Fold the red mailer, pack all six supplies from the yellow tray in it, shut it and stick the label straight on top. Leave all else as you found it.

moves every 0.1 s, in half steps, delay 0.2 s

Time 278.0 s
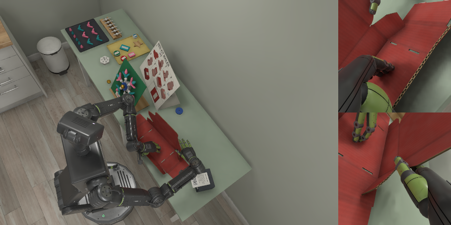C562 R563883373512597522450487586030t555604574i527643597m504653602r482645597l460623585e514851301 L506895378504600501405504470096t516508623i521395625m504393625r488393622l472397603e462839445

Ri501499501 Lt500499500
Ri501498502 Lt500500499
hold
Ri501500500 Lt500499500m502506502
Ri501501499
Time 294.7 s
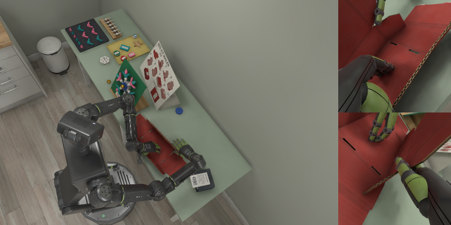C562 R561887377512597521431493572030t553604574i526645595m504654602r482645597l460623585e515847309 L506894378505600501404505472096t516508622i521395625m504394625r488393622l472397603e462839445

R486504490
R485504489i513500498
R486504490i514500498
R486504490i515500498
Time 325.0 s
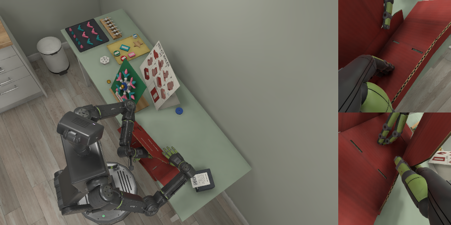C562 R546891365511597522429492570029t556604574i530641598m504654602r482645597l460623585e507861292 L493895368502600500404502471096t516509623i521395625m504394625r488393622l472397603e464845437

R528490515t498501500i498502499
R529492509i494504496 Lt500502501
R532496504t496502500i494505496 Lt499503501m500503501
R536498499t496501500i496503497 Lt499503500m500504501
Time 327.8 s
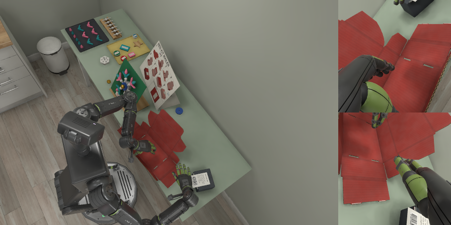C562 R550868325502600509488492599030t556604575i527643597m504654602r482645597l460623585e501853259 L497871371500600500401500486096t515513623i521395625m504393625r488393622l472397603e467830444

hold
hold
R498498501
L498498501
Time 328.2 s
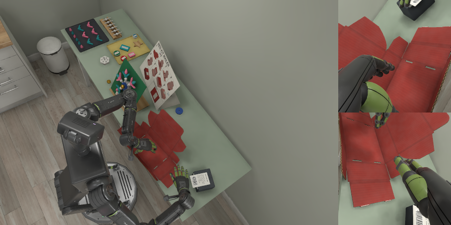C562 R547867322499600508495492600030t556604575i527643597m504654602r482645597l460623585e498853256 L497867372500600500401500489096t515513623i521395625m504393625r488393622l472397603e467827445

L500498503 B499499501
L501498504500502500500 B498498502
L501498504 B497497503
L502498506500502500500 B496496505
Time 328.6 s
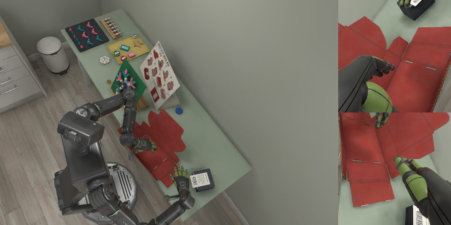C562 R547867323499600507494493600030t556604575i527643597m504654602r482645597l460623585e498853256 L497868372500600500401500488096t515513623i521395625m504393625r488393622l472397603e467827445

L506498508 B495494506
L507498510499502498500 B495493507
L507498510499504498500 B494493507
L508498511500504500500 B493492509
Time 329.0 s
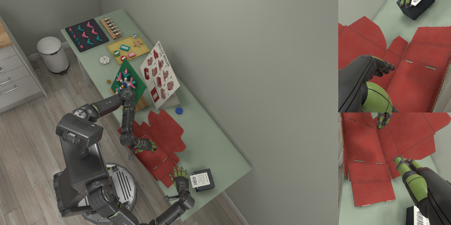C562 R546867322499600507493493599030t556604575i527643597m504654602r482645597l460623585e499853254 L497868372500600500401500489096t515513623i521395625m504393625r488393622l472397603e463827445

L509498513500504500500 B492491510
L510498515500504500500 B491491511
L512498514500504500500 B490490511
L512498516500504500500 B490489511
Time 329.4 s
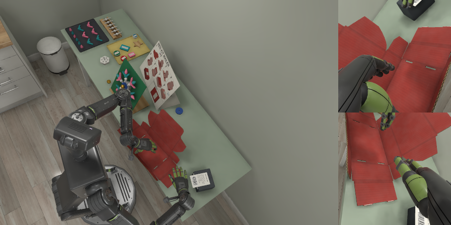C562 R545867321499600507490493599030t556604575i527643597m504654602r482645597l460623585e499853252 L497868372500600500401500489096t515513623i521395625m504393625r488393622l472397603e457826445

L512498516500506500500 B490488512
L513498515 B490488513
L514498517499504498500 B489488514
L516498518499506498500 B489488514
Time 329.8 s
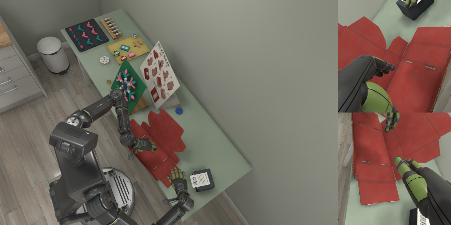C562 R543867319498600507486493599030t556604575i527643597m504654602r482645597l460623585e500853249 L497867372500600500401500489096t515513623i521395625m504393625r488393622l472397603e449825443

L513498518500506500500 B489488513
L513498518500506500500 B489488513
L514498517 B489488513
L514498517499504498500e491490509 B489487513
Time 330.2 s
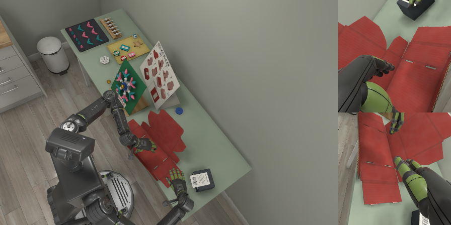C562 R542867318498600507482493598030t556604575i527643597m504654602r482645597l460623585e502853246 L497867372500600500401500489096t515513623i521395625m504393625r488393622l472397603e439824439

L514498517500506500500 B489488513
L513498515500506500500 B489488513
L512498514 B490489512
L512498516502504499500 B491489512
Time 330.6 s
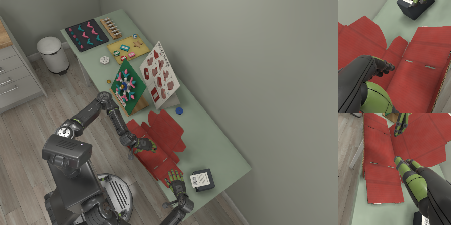C562 R540867316498600507479492597030t556604575i527643597m504654602r482645597l460623585e503854243 L497867372499600500401499489096t515513623i521395625m504393625r488393622l472397603e431823435

L510498515500504500500 B491490511
L510498515499504498500 B492491510
L508498511499504498500 B492492509
L507498510 B493493508
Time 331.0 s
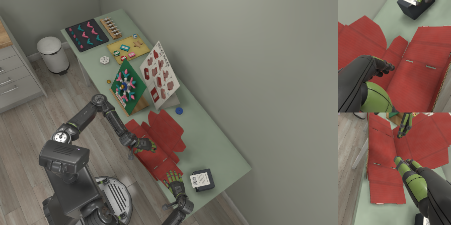C562 R539867314498600507475492597030t556604575i527643597m504654602r482645597l460623585e505854240 L497868372499600500401499488096t515513623i521395625m504393625r488393622l472397603e424822430

L506498508500502500500 B494494507
L505498507 B495494506
L503500508500502500500 B496495505
L502498506500502500500 B497496504
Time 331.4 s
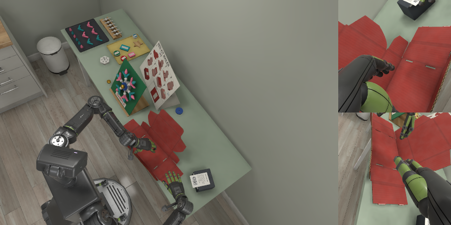C562 R538867313497600507473492596030t556604575i527643597m504654602r482645597l460623585e506854238 L497867372500600500401500488096t515513623i521395625m504393625r488393622l472397603e420822427

L501498504 B498498503
hold
hold
hold
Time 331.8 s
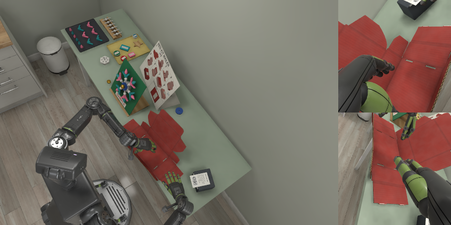C562 R538867313497600507472492596030t556604575i527643597m504654602r482645597l460623585e506854237 L497867372500600500401500488096t515513623i521395625m504393625r488393622l472397603e418822425

hold
hold
hold
R497502500 L497496500
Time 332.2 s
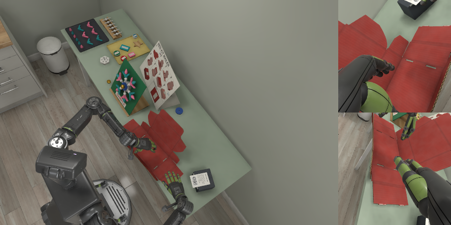C562 R538867313497600507472493596030t556604575i527643597m504654602r482645597l460623585e506854237 L497868373500600500401500488096t515513623i521395625m504393625r488393622l472397603e418822425

R496510501e501512502 Le501506502
R497518502e502524503 Le503510500
R498526501e502532503 Le504514502
R497528500e502534503 Le504514502
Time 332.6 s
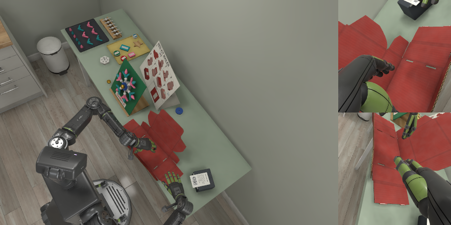C562 R538869313497600507472493596030t556604575i527643597m504654602r482645597l460623585e506855237 L497868372500600500401500488096t515513623i521395625m504393625r488393622l472397603e418822425

R497532500e501536502 Le503516500
R497532500e501534502 Le503516500
R498528501e501530502 Le503516500
R498524501e501526502 L498498501e503512500
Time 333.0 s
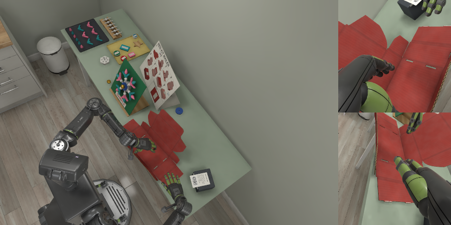C562 R538876313497600507472492596030t556604575i527643597m504654602r482645597l460623585e506862237 L496867372500600500401500488096t515513623i521395625m504393625r488393622l472397603e418825425

R497514500e501518502 Le502508499
R497506500
hold
hold
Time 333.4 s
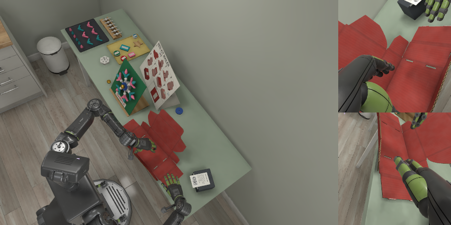C562 R538881313497600507472492596030t556604575i527643597m504654602r482645597l460623585e506868237 L497867373500600500401500488096t515513623i521395625m504393625r488393622l472397603e419828426

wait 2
Rm500500499
Rt509495501i499497504m500498501
Rt521475515i498490511m500490508r501495505l501499501
Rt518445534i496474521m500475518r503487512l503496505
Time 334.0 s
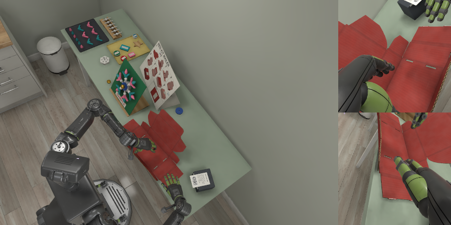C562 R538881313497600507472492596029t556604575i527643597m504653602r482645597l460623585e506868237 L497867373500600500401500488096t515513623i521395625m504393625r488393622l472397603e419828425

Rt489420545i496473520m500467517r505471520l507490511
Rt445411534i497475514m500465513l509488512
Rt446441517i498486507r502484508l508487511
Rt461466500r501488505
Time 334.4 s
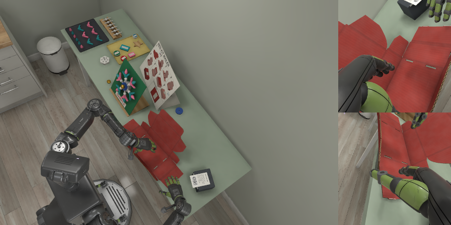C562 R538881313497600507472492596057t575552608i523620617m504629619r485630611l463619590e506868237 L497867372500600500401500488096t515513623i521395625m504393625r488393622l472397603e419828425

Rl502495504
Rt493493498
hold
L503502500500506500500
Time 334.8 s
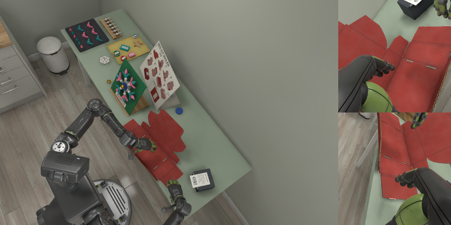C562 R538881313497600507472492596096t518490624i521607624m504607625r487609621l471605601e506868237 L497867372500600500401500488096t515513623i521395625m504393625r488393622l472397603e419828425

L509504499500514500500
L515510494500520500500
L520512491499528498500
L522514489499532498500
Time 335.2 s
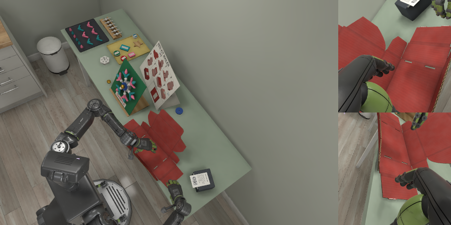C562 R538881313497600507472492596096t515488623i521606624m504607625r487607622l471605602e506868237 L498868372499600500400499493096t515513623i521395625m504393625r488393622l472397603e419829425

L523514491500530500500
L523516494500530500500
L525516494499532498500
L525516494499532498500
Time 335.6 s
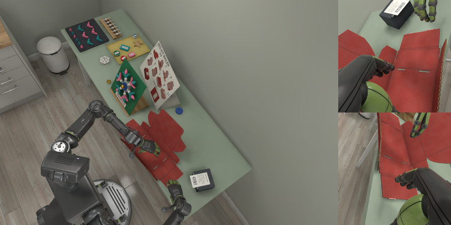C562 R538881313497600507472492596096t515488623i521606624m504607625r487607622l471605602e506868237 L503871370499600500401499515096t515513623i521395625m504393625r488393622l472397603e421831424

L523516491500530497500
L523514491502530499500
L523514491500532500500
L525514490499532498500
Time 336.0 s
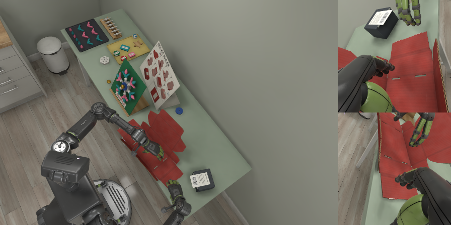C562 R538881313497600507472492596096t515488623i521606624m504607625r487607622l471605602e506868237 L509875368500600500407500538096t515513623i521395625m504393625r488393622l472397603e424833422

L525516490499530498500
L521522492500526500500
L515526494500522500500
L513532494500518500500e517514483
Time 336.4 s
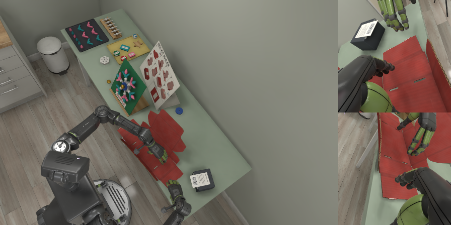C562 R538881313497600507472493596096t515488623i521606624m504607625r487607622l471605602e506868237 L515879366500600499419500558096t515513623i521395625m504393625r488393622l472397603e430836418

L511534495502514499500
L509534496502512499500
L508532497499512498500
L503528498
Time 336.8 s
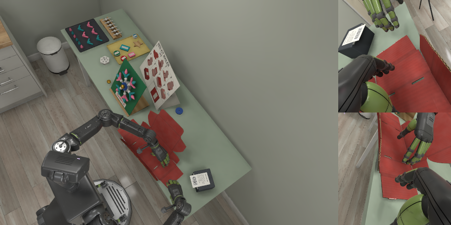C562 R538881313497600507472493596096t515488623i521606624m504607625r487607622l471605602e506868237 L518886365499600500428499569096t515513623i521395625m504393625r488393622l472397603e434839414

L500522500500502500500
L497520500
L497518500
L497514500
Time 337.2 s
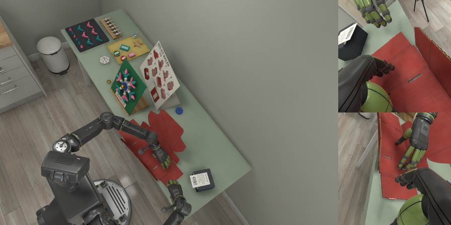C562 R538881313497600507472493596096t515488623i521606624m504607625r487607622l471605602e506868237 L520893364499600500432500573096t515513623i521395625m504393625r488393622l472397603e435843411

L498514501
R498498501 L498514501
hold
L497512502502500503500
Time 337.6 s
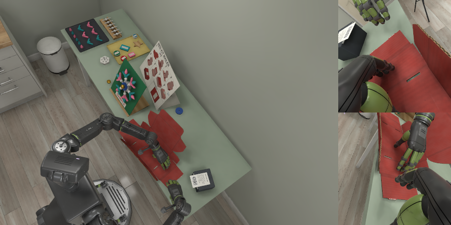C562 R538881313497600507472493596096t515488623i521606624m504607625r487607622l471605602e506868237 L520895364501600499432501573096t515513623i521395625m505394625r488393622l472397603e435845411

Lt499499500m499498501
L496512501
R496498498503506500500 L494512499
R493500497507512500500 L494512495503502505500m498498501
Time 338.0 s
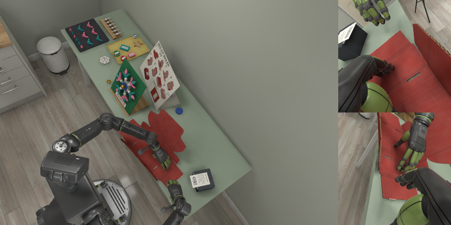C562 R538881313497600507472493596096t515488623i521606624m504607625r487607622l471605602e506868238 L520895364502600498432502573096t516513623i521395625m505395625r488393622l472397603e435845411

R490502493512518499500 L493512493t499498501
R487504492513524498500 L492514489503504505500t500498501m499497502
R484504492516528498500 L491514487
R481504491517528500500 L488512486502504506500m501496501
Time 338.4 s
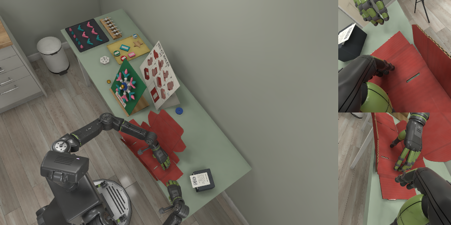C562 R537881313498599512480488597096t515488623i521606624m504607625r487607622l471605602e503870234 L520895364502600499433502574096t514513623i521395625m503395625r488393622l472397603e435845411

R483504490516526498500 L488512486502506506500m502498500
R484502492516526498500 L490512485
R483502493516528498500 L490512485503506505500m503501500
R481504494514528500500 L489510488t502498501m503503501
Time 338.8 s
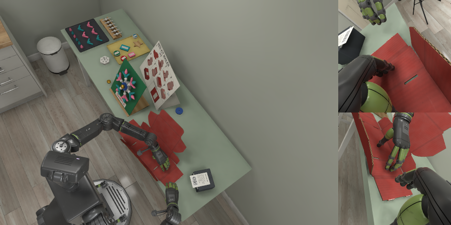C562 R534882311503597524499476597096t515488623i521606624m504607625r487607622l471605602e493875226 L519895362502600498434503575096t514512623i521395625m501391625r488393622l472397603e435845411

R481504494514526500500 L488510486503504505500t503498501
R483504493516526498500 L488510486503504505500m504505502
R484506494518524497500 L488512486502506506500t503498501
R482508498521522495500 L487512489501506504500m503506502
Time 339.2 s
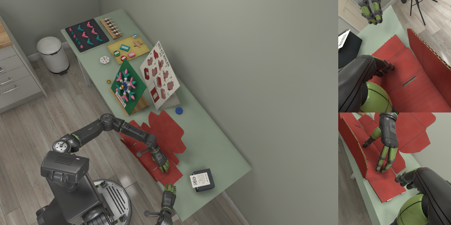C562 R531883310509594534519465592096t515488623i521606624m504607625r487607622l471605602e480881222 L519895359502600499436502577096t514513623i521395625m503390625r488393622l472397603e436846410

R481512501524518493500 L487512489
R482514503525514490500 L488512486503504505500m502507501
R483514504525512487500 L488512486503506505500t501497501
R483516504525510487500e413518523 L489512488503506505500
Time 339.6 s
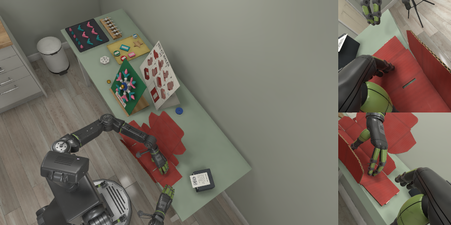C562 R528885310519587546532450580096t515488623i521606624m504607625r487607622l471605602e463888223 L518895357502600498438503579096t516513623i521395625m504391625r488393622l472397603e436846410

R483518504525510487500 L489512488503506505500
R485518503526512489500 L489512488m503505502
R488516504522510489500 L487512489503504505500
R491512504516508491500 L489512491t500498501
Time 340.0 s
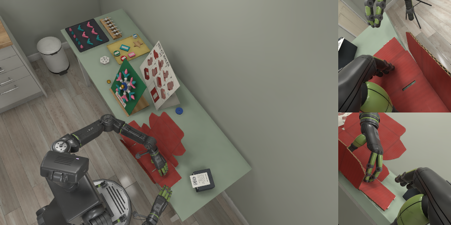C562 R525888311531574560533433566096t515488623i521606624m504607625r487607622l471605602e444892227 L517895354502600499441502580096t516512623i521395625m504394625r488393622l472397603e437846409

R494504502509504496500 L491514494503504505500m502503501
R498500501 Lm502502501
hold
Lt500499500m502501501
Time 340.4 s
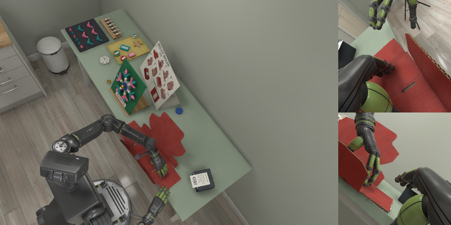C562 R523890312539564566532423555096t515488623i521606624m504607625r487607622l471605602e435893231 L516895353502600499442502581096t516511623i521395625m504396625r488393622l472397603e437846409

hold
Lm502500501
Lt500499500
Lm503499501
